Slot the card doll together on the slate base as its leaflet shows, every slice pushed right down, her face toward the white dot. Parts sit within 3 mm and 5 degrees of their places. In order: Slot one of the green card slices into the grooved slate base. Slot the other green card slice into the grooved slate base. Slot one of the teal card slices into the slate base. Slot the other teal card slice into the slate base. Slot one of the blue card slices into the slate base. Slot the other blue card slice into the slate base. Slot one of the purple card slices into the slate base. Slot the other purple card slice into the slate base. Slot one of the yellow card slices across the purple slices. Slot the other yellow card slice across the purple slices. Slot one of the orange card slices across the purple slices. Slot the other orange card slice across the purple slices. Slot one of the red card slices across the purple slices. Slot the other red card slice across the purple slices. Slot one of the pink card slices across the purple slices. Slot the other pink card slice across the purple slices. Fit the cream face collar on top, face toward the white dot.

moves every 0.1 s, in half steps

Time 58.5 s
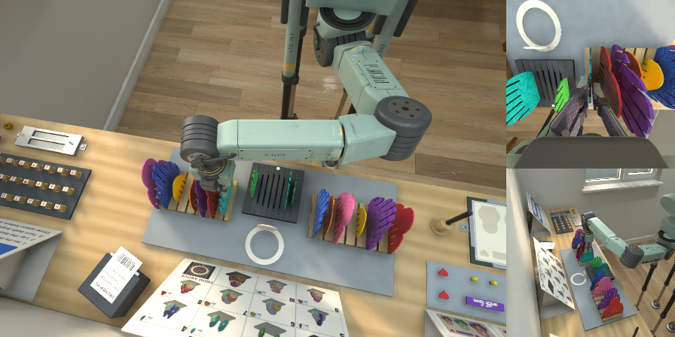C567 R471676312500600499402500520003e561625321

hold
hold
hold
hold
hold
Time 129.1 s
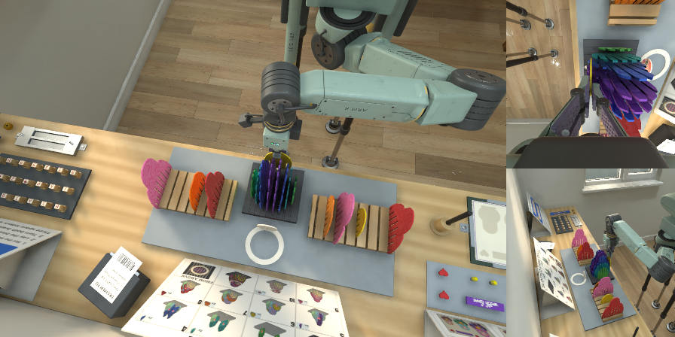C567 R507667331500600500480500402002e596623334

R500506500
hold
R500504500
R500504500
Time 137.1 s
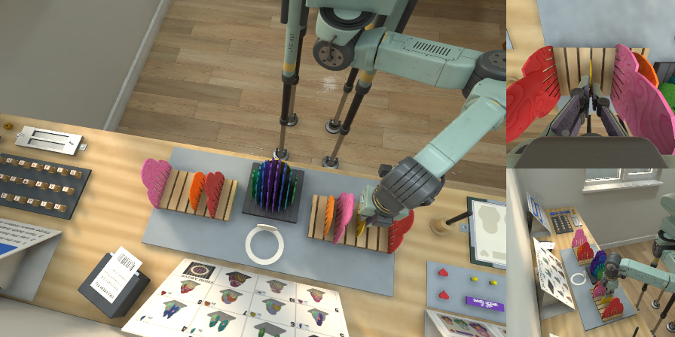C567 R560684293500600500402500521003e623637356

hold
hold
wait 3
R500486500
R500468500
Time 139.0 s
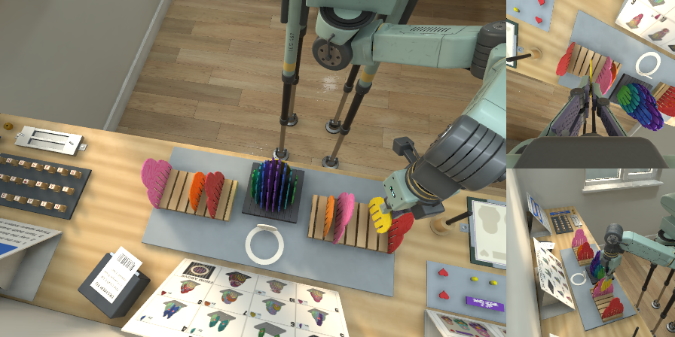C567 R559642288499600500402499480003e612613355

R484440492500470500500
R469452497500466500500
R453470503501464498500
R438486508501464498500e469482485
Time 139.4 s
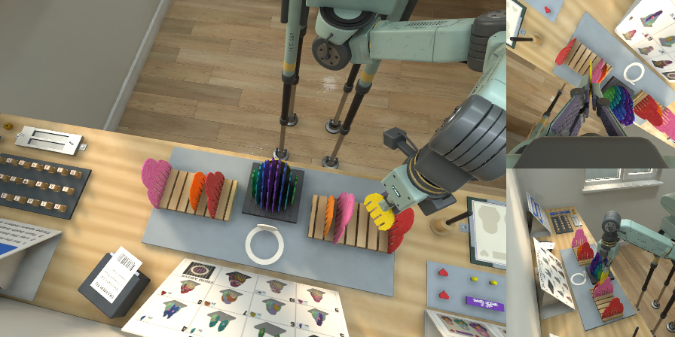C567 R554632288500600500410500457003e605606353

R431498511500466500500e473498478
R432500514499466502500e475498479
R432502514499466502500e475506472
R430502513500466500500e472504470
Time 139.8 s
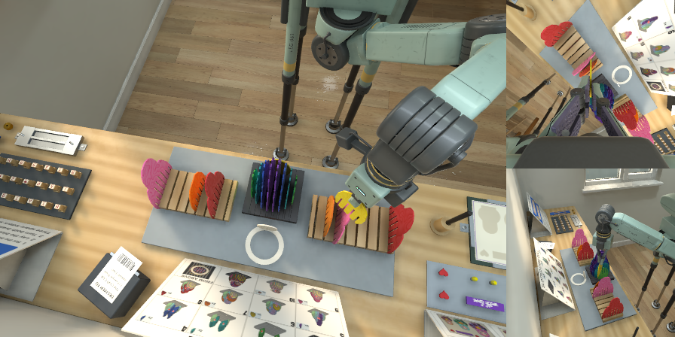C567 R540632290500600500423499436003e600605349

R431508511500466500500e469504471
R431512511500466500500e468510468
R436518511500468500500e472510473
R435524513502468501500e472504477
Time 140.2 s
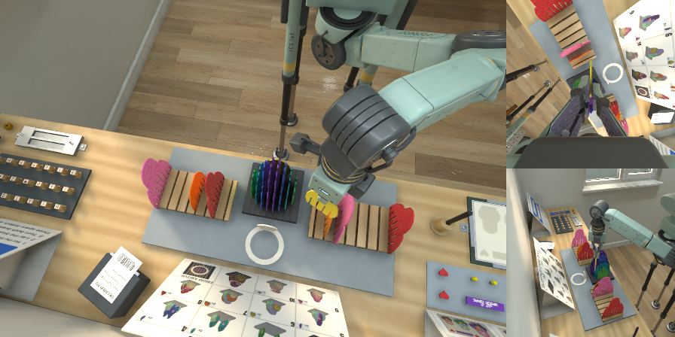C567 R526634292500600500440500420003e593607342

R438528512501468503500e474514474
R436532514499470502500e473518471
R440532512500470500500e473510478
R442530513500470500500e470500483
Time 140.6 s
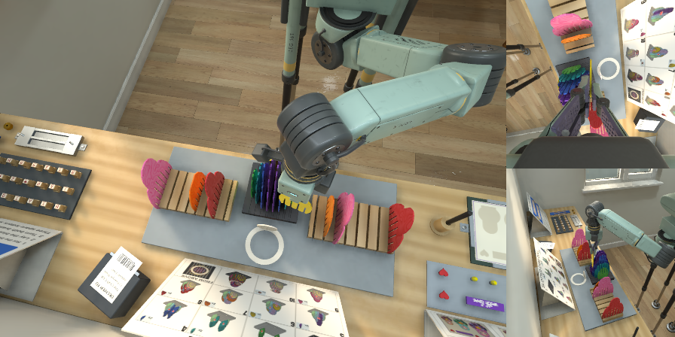C567 R513640295500600500459500409003e587609337

R441532515499470502500e471516475
R444534517499470502500e472522473
R458540521500478500500e484520480
R474542526500488500500e498512492
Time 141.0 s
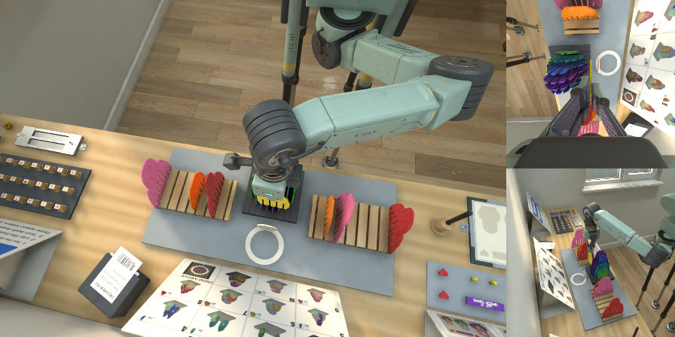C567 R502648298500600500478500403003e582612333

R489538524
R501530517502498501500
R504516509
hold
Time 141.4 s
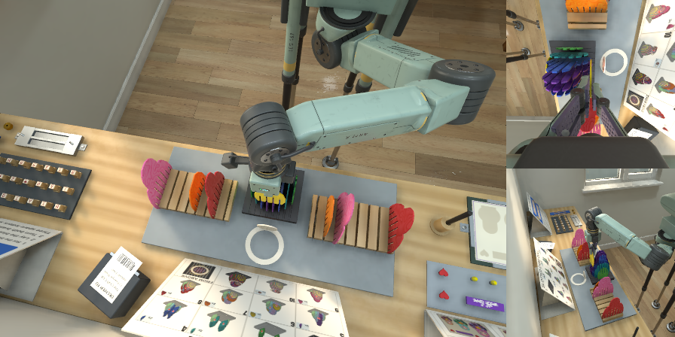C567 R501654302500600500480500402003e584614332

hold
R500500500
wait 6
R501502503
R501506506
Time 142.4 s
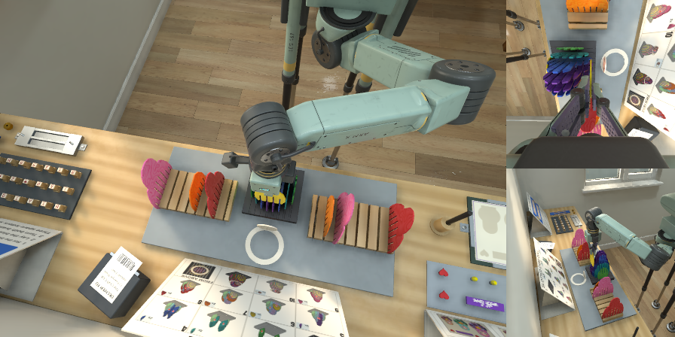C567 R501654303500600500480500402003e584614332

R501508506
R501510503
R502512501
R500512500
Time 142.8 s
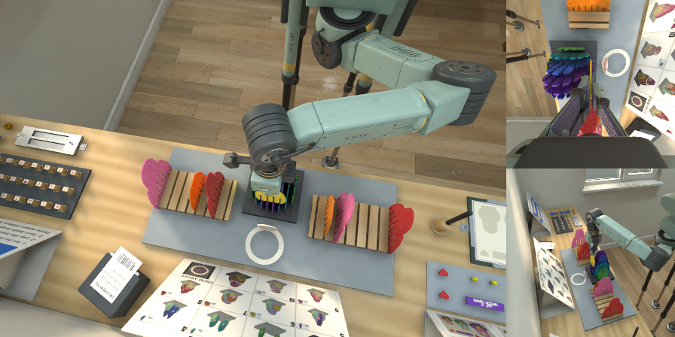C567 R501656303500600500480500402003e585614332

R500512500
R499512502
R500512500
R500512500
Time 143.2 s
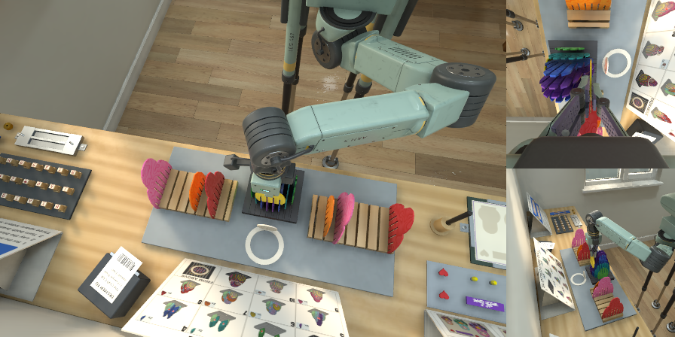C567 R501659303500600500480500402003e585615332

R502512501
R502512501
R500512500
R498512499
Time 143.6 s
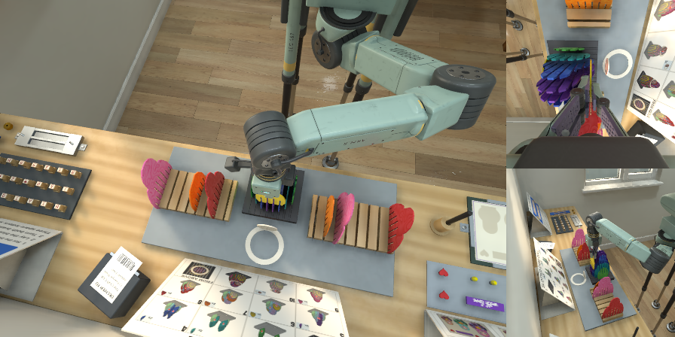C567 R501661303500600500480500402003e586616332

R500512500
R500512500
R500512500
R500510500
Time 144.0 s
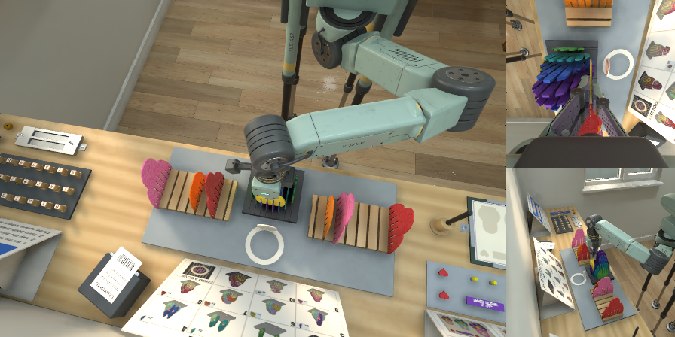C567 R501664303500600500480500402003e586617331

R500510500
R500512500
R500512500
R500512500
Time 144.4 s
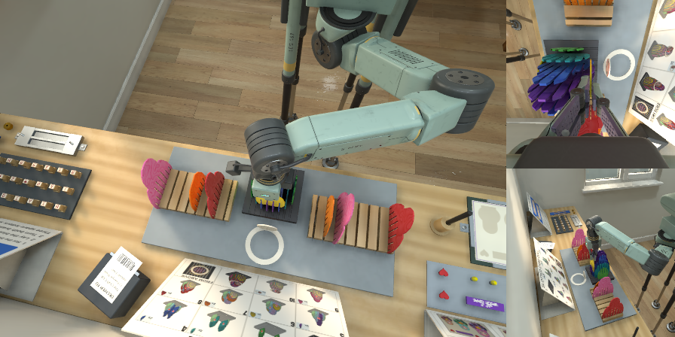C567 R501666303500600500480500402003e586619331

R500512500
R500512500
R500512500
R500510500
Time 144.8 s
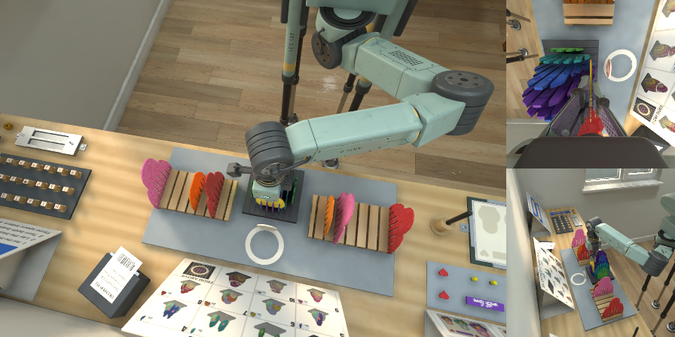C567 R501669303500600500480500402003e586620331

R500508500
hold
hold
R500500500
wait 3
R500500500500500500514
hold
hold
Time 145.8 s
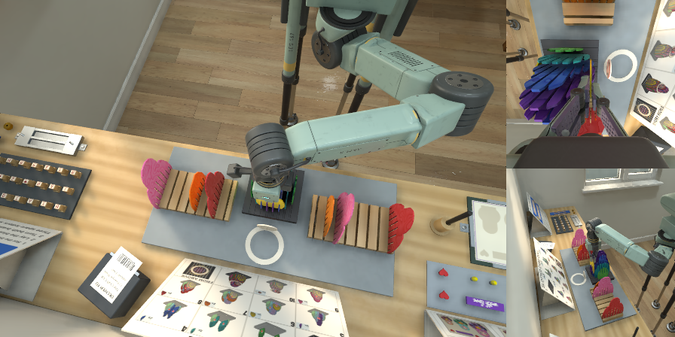C567 R501669303500600500480500402003e587620330

hold
R500500500500500500505
hold
R500500500500500500494
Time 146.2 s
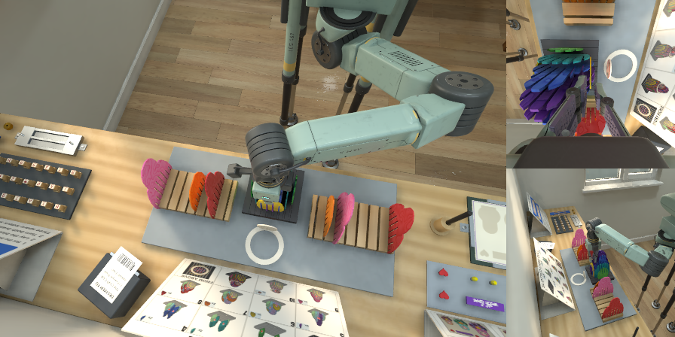C567 R501670303500600500480500402011e587620330

hold
hold
hold
hold
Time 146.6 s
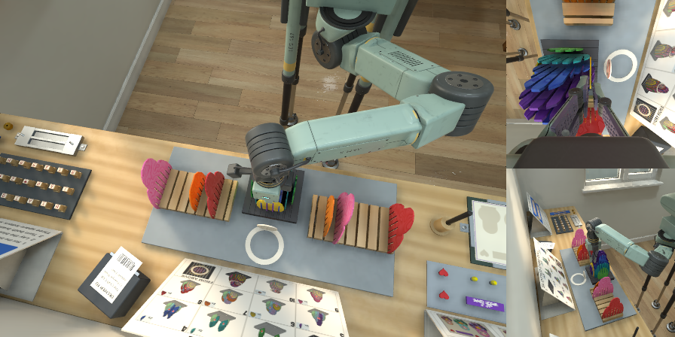C567 R501670303500600500480500402007e587620330

hold
R499488494
R499476490
R499462483
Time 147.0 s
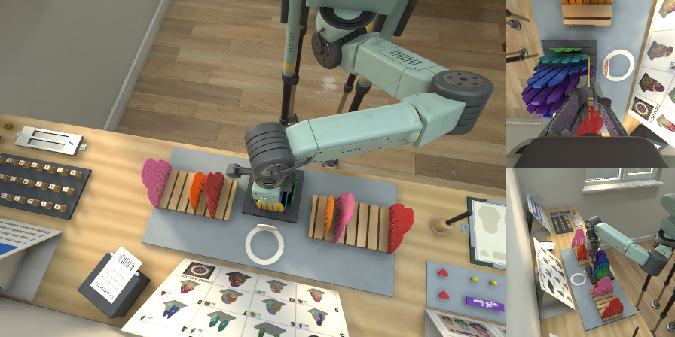C567 R501666302500600500480500402007e586619330

R502460478499502502500
R507466478502512504500
R513482483504524505500
R517492485505530508500
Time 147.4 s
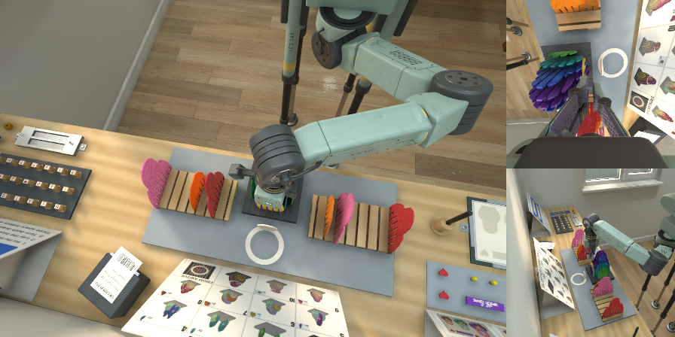C567 R502661298498600502472501404007e586619330

R520494484505532508500
R521496485506532509500
R521496485506532509500
R524496485506532509500
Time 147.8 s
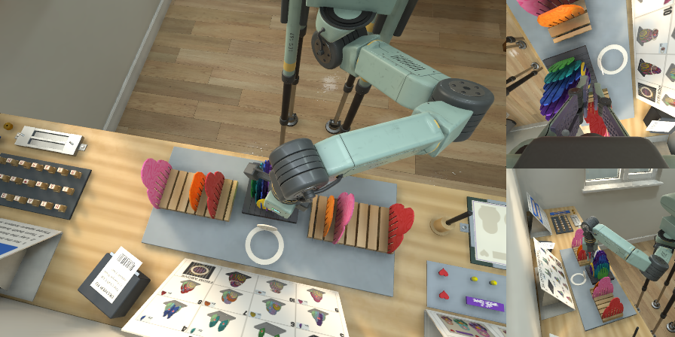C567 R507660295492599507451502413007e589624330

R524496485506534506500
R524498485506534506500
R521498485505532508500e506506502
R523500486506532509500e509492508
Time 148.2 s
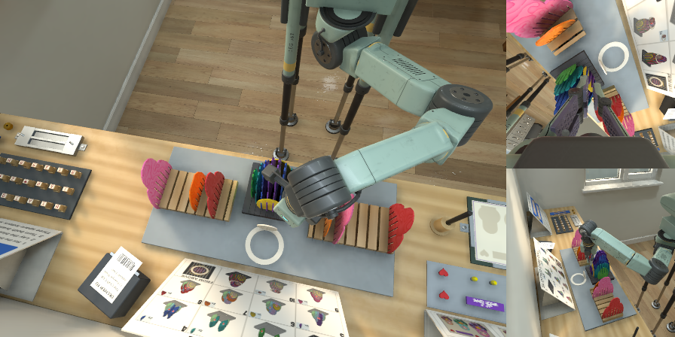C567 R512659292489598514430502429007e591628329

R525498487506532509500e507494507
R523500486506532509500e505498503
R523502486505532508500e502494504
R525504487506534506500e500496500
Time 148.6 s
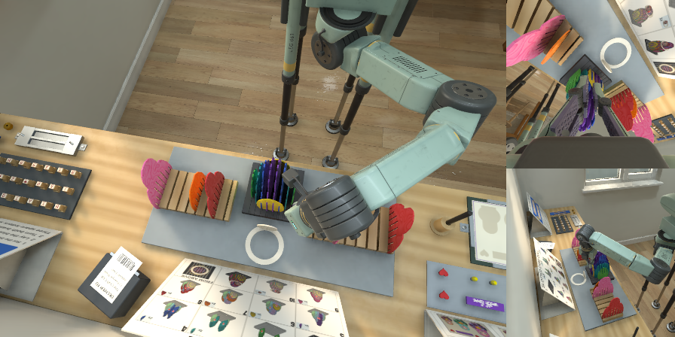C567 R516659289487597520417500445007e592627330

R526506488507534504500e496496500
R527508487508534503500e492492497
R527510487509532501500e489496495
R529510488509532501500e487496494
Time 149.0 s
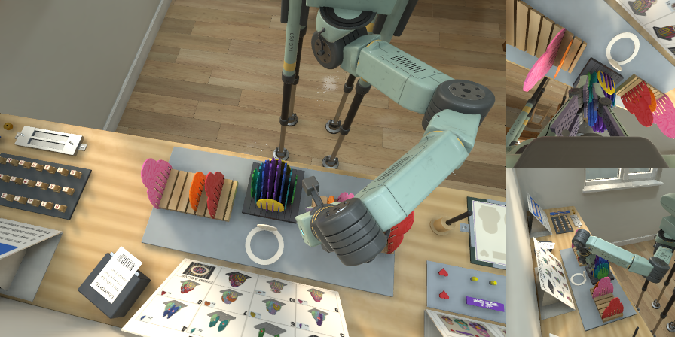C567 R523661286491595529405500469007e591626330

R529514488509532501500e488494497
R529516488509532501500e489496495
R527516491509534501500e487496494
R530518490509534501500e486494496
